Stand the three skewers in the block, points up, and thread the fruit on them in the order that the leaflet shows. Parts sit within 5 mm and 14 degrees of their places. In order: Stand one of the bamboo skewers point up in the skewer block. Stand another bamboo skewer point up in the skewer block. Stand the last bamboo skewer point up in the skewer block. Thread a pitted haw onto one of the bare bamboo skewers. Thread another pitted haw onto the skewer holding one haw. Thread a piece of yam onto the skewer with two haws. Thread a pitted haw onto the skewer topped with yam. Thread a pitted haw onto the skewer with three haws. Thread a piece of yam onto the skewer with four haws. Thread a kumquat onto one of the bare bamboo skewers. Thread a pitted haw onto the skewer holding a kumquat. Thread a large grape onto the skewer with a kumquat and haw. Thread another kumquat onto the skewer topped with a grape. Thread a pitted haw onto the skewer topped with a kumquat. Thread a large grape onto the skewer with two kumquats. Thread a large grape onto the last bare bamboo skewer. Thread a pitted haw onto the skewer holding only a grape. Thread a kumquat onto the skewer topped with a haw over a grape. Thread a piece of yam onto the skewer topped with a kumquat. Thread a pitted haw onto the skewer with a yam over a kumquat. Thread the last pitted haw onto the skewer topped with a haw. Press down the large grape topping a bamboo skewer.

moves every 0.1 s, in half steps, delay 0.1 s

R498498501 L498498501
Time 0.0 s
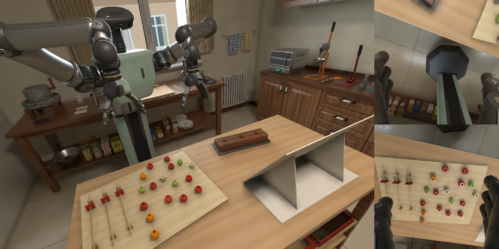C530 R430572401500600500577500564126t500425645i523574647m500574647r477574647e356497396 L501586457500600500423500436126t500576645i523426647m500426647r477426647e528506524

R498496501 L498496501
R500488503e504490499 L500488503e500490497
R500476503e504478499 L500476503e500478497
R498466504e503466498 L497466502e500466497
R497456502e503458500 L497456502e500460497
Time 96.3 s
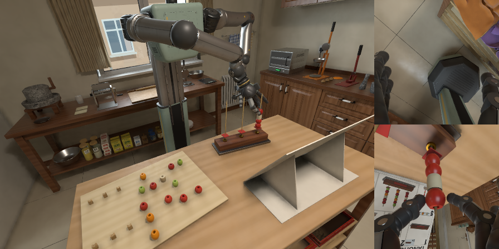C530 R582603447546584471553500585037t500471645i523591638m500526647r477591639e494509426 L595638552510599487454493411126t500576645i523426647m500426647r477426647e605502601

R480488520i500510492r500510492
R465482544i500507494r500507494e506490505
R452482562t500501500r500505496
R433486561
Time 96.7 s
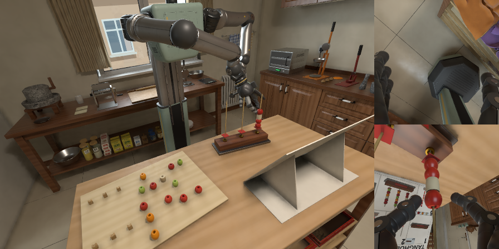C530 R575600455547584471552500585041t500469645i523601630m500529647r477601630e495507426 L594638552510599487454493411126t500576645i523426647m500426647r477426647e605502601

R417492546i500502499
R405500514e473500475
R395506487e457496463
R395508464e438496452
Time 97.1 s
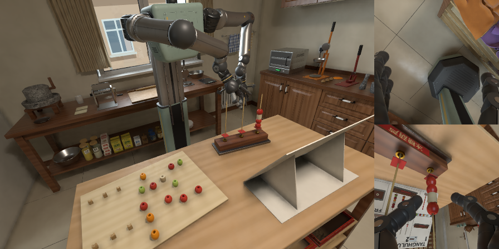C530 R559600460547584471552500585041t500470645i523603629m500529647r477602629e488507421 L595638552510599487454493411126t500576645i523426647m500426647r477426647e605502601

R400512451e423496445
R405512441e409494446
R412514437e397492447
R419516433
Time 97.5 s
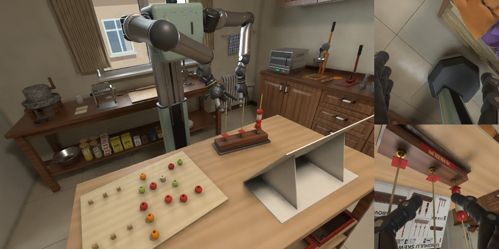C530 R538602449547584471553500585041t500470645i523603629m500529647r477602630e469506409 L594638552510599487454493411126t500576645i523426647m500426647r477426647e605502601

R420518428
R422518424
R425518421e348512482
R431518419e343528498
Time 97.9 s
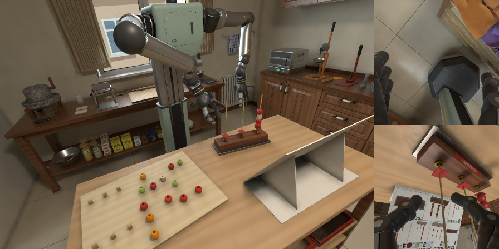C530 R520607430546584471553500585041t500470645i523603629m500529647r477602630e439506402 L594638552510599487454493411126t500576645i523426647m500426647r477426647e605502601

R434520417e357522510
R433522412e367518520
R436524413
R438526412
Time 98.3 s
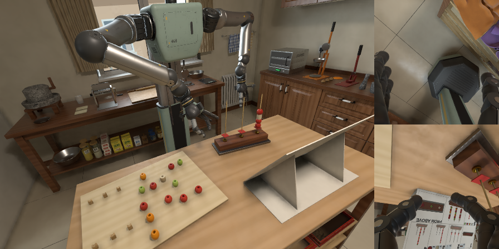C530 R507612414546584471553500585041t500470645i523603629m500529647r477602630e411510405 L594638552510599487454493411126t500576645i523426647m500426647r477426647e605502601

R443524412e433504524
R445526411e444508522
R445526408
R447526407
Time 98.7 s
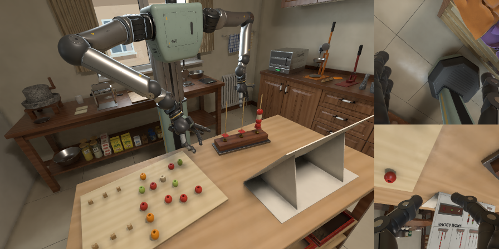C530 R494618392546584471552500585041t500470645i523603629m500529647r477602630e399511410 L594638552510599487454493411126t500576645i523426647m500426647r477426647e605502601

R447528407
R449528406
R451528406
R454528417e514506495
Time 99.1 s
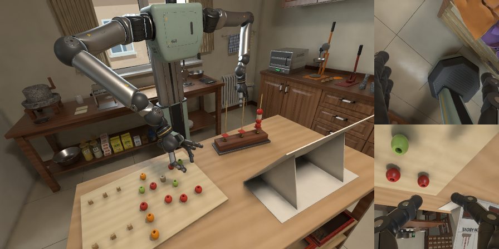C530 R483625371546584471552500585041t500470645i523603629m500529647r477602630e397512411 L594638552510599487454493411126t500576645i523426647m500426647r477426647e605502601

R460522430
R469514449
R478510471
R489502486
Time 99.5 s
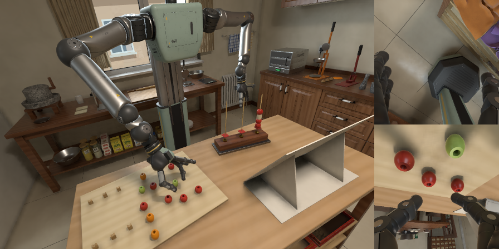C530 R477629359547584471552500585041t500470645i523603629m500529647r477602630e399514410 L594638552510599487454493411126t500576645i523426647m500426647r477426647e605502601

hold
hold
hold
hold
hold
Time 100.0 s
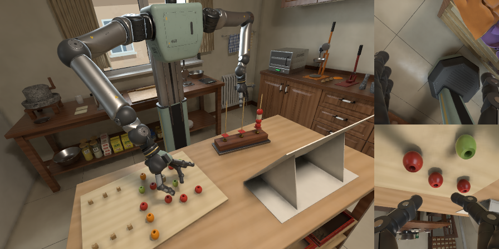C530 R476629359546584471553500585041t500470645i523603629m500529647r477602630e399514410 L594638552510599487454493411126t500576645i523426647m500426647r477426647e605502601

R500500503
R501500502
hold
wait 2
R506506495
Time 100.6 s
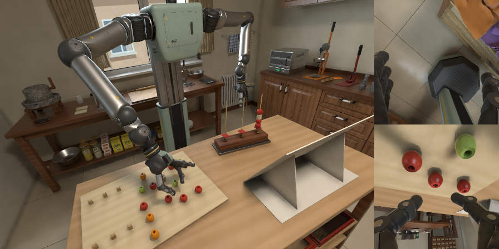C530 R477629359546584471553500585041t500470645i523603629m500529647r477602630e399514410 L594638552510599487454493411126t500576645i523426647m500426647r477426647e605502601

R516516491
R522536489
R518552491t500501500m500498500
R509550496t500505500m500494500
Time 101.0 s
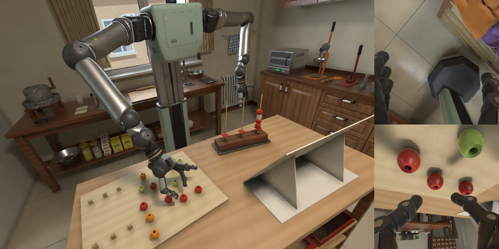C530 R481636356546584471552500585040t500470645i523603629m500528647r477602630e407519409 L594638552510599487454493411126t500576645i523426647m500426647r477426647e605502601

R500534500t500508500
R497516502t500505500m500494500
Rt500505500m500494500
R500498503t500502500m500498500
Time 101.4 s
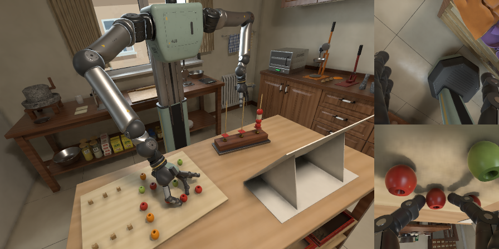C530 R481641356546584471553500585028t500476645i523603629m500522647r477602630e409523409 L594638552510599487454493411126t500576645i523426647m500426647r477426647e605502601

Rt500504499i500498502m500494498r500499501
Rt500504499i500495504m500493498r500496503
Rt500505499i500494505m500493498r500494505
Ri500494505r500494505
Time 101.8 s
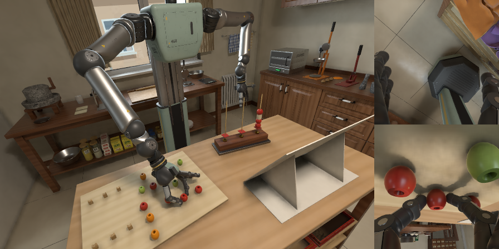C530 R481641356546584471553500585025t500477645i523599632m500520647r477600632e409523409 L594638552510599487454493411126t500576645i523426647m500426647r477426647e605502601

R498496501i500494505r500494505
R502486503i500494504r500494504
R509472506i500497502r500497502
R528452514e497470492
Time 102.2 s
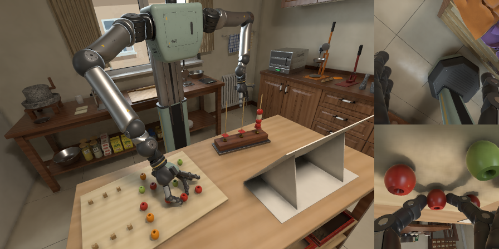C530 R482640356546584471552500585025t500478645i523592638m500520647r477592638e408521409 L594638552510599487454493411126t500576645i523426647m500426647r477426647e605502601

R547436522i500497502r500497502e500462490
R563428533e509464488
R572426538
R577428542
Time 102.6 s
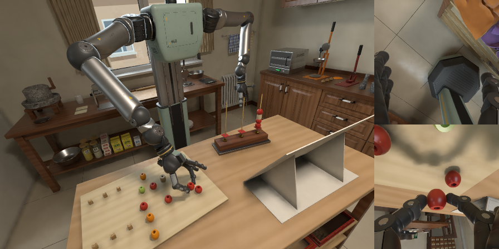C530 R492626361546584471553500585025t500478645i523590639m500520647r477590639e409513407 L594638552510599487454493411126t500576645i523426647m500426647r477426647e605502601

R578432544
R575436546
R576436548e542474486
R579438551e554470484
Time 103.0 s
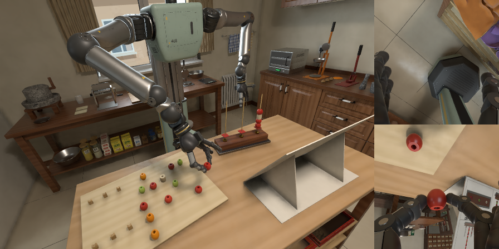C530 R512610373547584471553500585024t500478645i523589640m500520647r477589640e415508404 L594638552510599487454493411126t500576645i523426647m500426647r477426647e605502601

R577440549e558474486
R578440554
R577442555
R575444559
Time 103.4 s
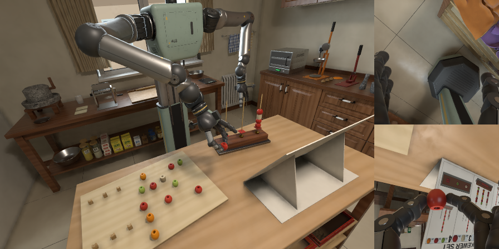C530 R527599382546584471553500585024t500478645i523589640m500520647r477589640e427503402 L594638552510599487454493411126t500576645i523426647m500426647r477426647e605502601

R574446562
R574448564e580476500
R573450563e585472506
R572452568
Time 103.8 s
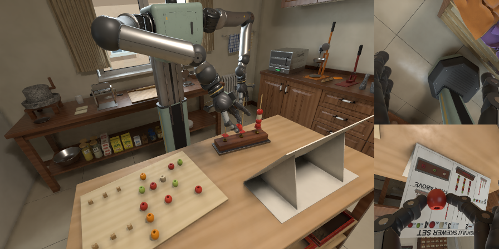C530 R544587396547584471553500585024t500478645i523589640m500520647r477589640e444498402 L594638552510599487454493411126t500576645i523426647m500426647r477426647e605502601

R570456572
R568458576
R563462580e592480525
R561464584e593476533
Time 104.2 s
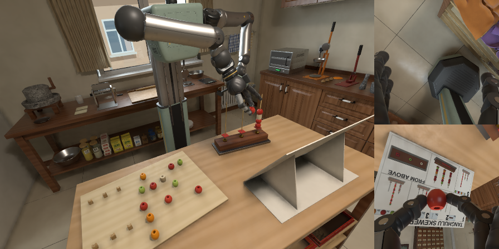C530 R561578414546584471553500585024t500478645i523589640m500520647r477589640e462494406 L595638552510599487454493411126t500576645i523426647m500426647r477426647e605502602

R560466585
R558472589
R555476592
R549480588
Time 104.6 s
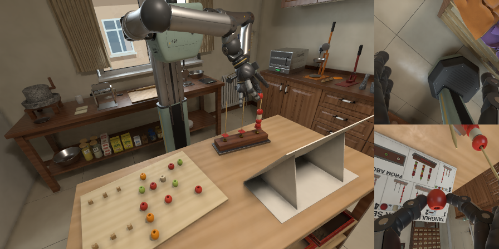C530 R573572430546584471553500585024t500478645i523589640m500520647r477589640e481492415 L595638552510599487454493411126t500576645i523426647m500426647r477426647e605502602

R542484581
R528490559
R515494536
R505496516
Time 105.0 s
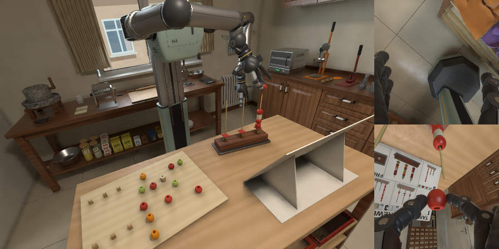C530 R581570445546584471553501585024t500478645i523589640m500520647r477589640e492491423 L595638552510599487454493411126t500576645i523426647m500426647r477426647e605502601

hold
R496498501
hold
hold
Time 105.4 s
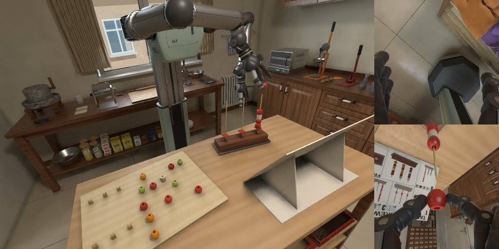C530 R582570446546584471553500585024t500478645i523589640m500520647r477589640e492491423 L594638552510599487454493411126t500576645i523426647m500426647r477426647e605502601

hold
hold
R494498502
Re502492503
hold
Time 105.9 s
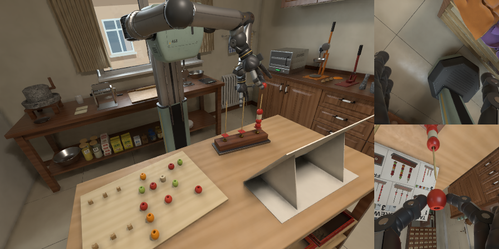C530 R582570447546584471553500585024t500478645i523589640m500520647r477589640e492490424 L594638552510599487454493411126t500576645i523426647m500426647r477426647e605502602

hold
hold
R497508500
R497520500
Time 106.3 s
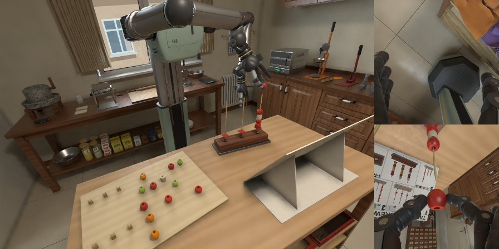C530 R582571447546584471553500585024t500478645i523589640m500520647r477589640e492490424 L595638552510599487454493411126t500576645i523426647m500426647r477426647e605502602

R498528501
R497530502
R497530502
R496534501
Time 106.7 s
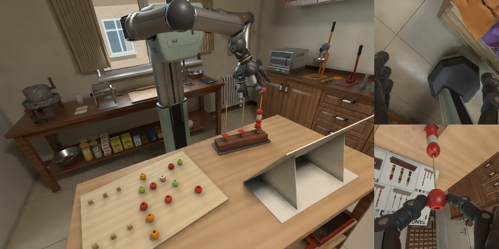C530 R582577447546584471553500585024t500478645i523589640m500520647r477589640e493495424 L595638552510599487454493411126t500576645i523426647m500426647r477426647e605502602

R495550496
R495566494
R495568496
R497556500t500503499i500499500m500495499r500499500
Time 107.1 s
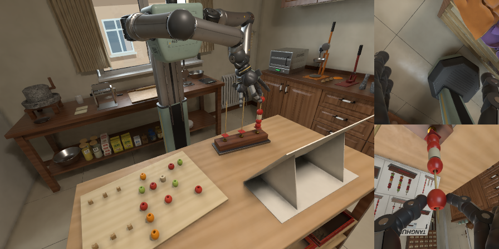C530 R582592446546584471553500585024t500478645i523589640m500520647r477589640e493503424 L595638552510599487454493411126t500576645i523426647m500426647r477426647e605502602

R496540501t500501500i500499500m500498500e504520505
R496524501t500499500i500501500m500501500r500501500
R496510501
Rt500499500
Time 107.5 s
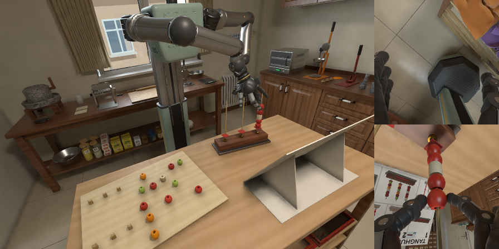C530 R582597446546584471553500585027t500477645i523590639m500522647r477590639e493506425 L595638552510599487454493411126t500576645i523426647m500426647r477426647e605502602

Rt500498500m500501500
Rt500496500i500501499m500503500r500501499
Rt500493500i500504497m500507500r500504497
R498496501i500508494r500508494
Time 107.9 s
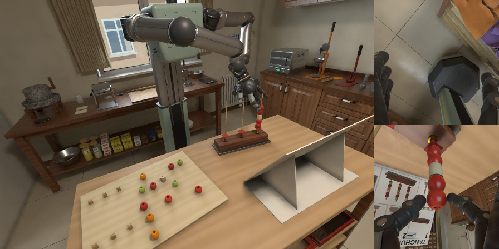C530 R582597446546584471553500585036t500472645i523590640m500526647r477590639e493506425 L595638552510599487454493411126t500576645i523426647m500426647r477426647e605502602

R497484502i500508494
R492470503
R481446502i500504497r500504497
R469426499t500502500i500508493m500497500r500506495
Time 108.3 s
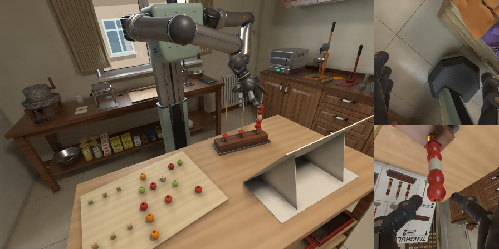C530 R580590446546584471552500585041t500470645i523595635m500529647r477597634e492503423 L595638552510599487454493411126t500576645i523426647m500426647r477426647e605502602

R449422489500502500500t500503500i500507494m500495499e472446473
R431426475500504500500t500505499i500502498m500492498r500501499e453446465
R420442460500508500500t500501500i500503497m500499500r500502498
R413462448500510500500i500503497
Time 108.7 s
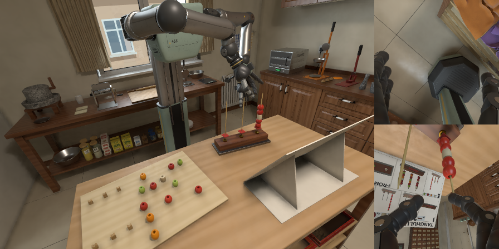C530 R567575441546583470555500583032t500473645i523598633m500523646r477600631e482492415 L594638552510599487454493411126t500576645i523426647m500426647r477426647e605502602

R411480439501514502500i500504496
R412492434500516503500e430474468
R415502431498516501500m500501500e433464475
R418506432500518500500e426476476
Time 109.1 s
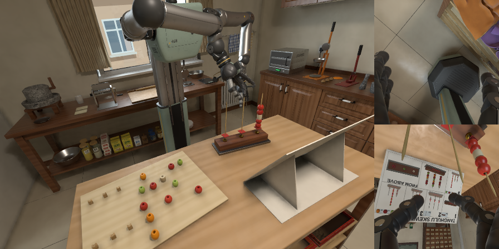C530 R547573425542584464565500576035t500472645i523598633m500526647r477603629e466487408 L594638552510599487454493411126t500576645i523426647m500426647r477426647e605502601

R415510431500518500500
R414514430500518500500i500504496
R418518429500518500500
R419522426501518502500
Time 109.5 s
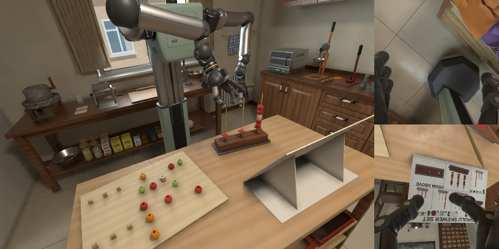C530 R529577409536584459575500567036t500472645i523598633m500526647r477603629e446488403 L594638552510599487454493411126t500576645i523426647m500426647r477426647e605502601

R423522428500516500500i500506494
R424522430500516500500
R421524429498518501500
R421524429498518501500i500504496
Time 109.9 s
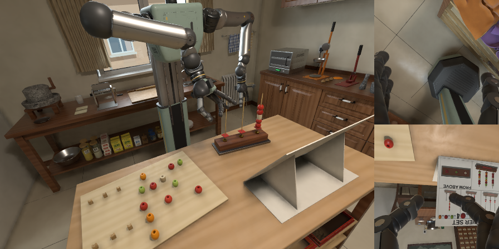C530 R513582393530584455582501557036t500472645i523599632m500526647r477603629e428493402 L594638552510599487454493411126t500576645i523426647m500426647r477426647e605502601

R420526428500518500500
R420526428500518500500
R423526428499516498500e431512515
R426526428499516498500e438510514
